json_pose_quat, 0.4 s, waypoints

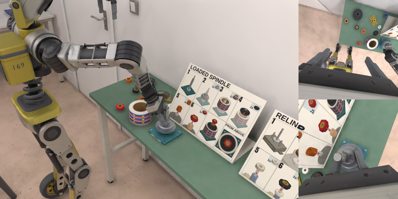R 408 -454 82, 30 -43 -85, -82 -57 0, 39. L 404 -13 471, 0 0 -100, 0 -100 0, 110. Base. Camera -264 -1153 893, 51 63 -58, 78 -63 0
{"right": {"position": [0.408, -0.454, 0.082], "rotation": [0.126, 0.854, -0.445, 0.238], "gripper": 0.039}, "left": {"position": [0.404, -0.013, 0.471], "rotation": [0.000, 1.000, 0.001, 0.001], "gripper": 0.110}, "base": [0.000, 0.000, 0.000]}

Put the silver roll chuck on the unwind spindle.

{"right": {"position": [0.407, -0.452, 0.063], "rotation": [0.126, 0.855, -0.444, 0.238], "gripper": 0.029}}
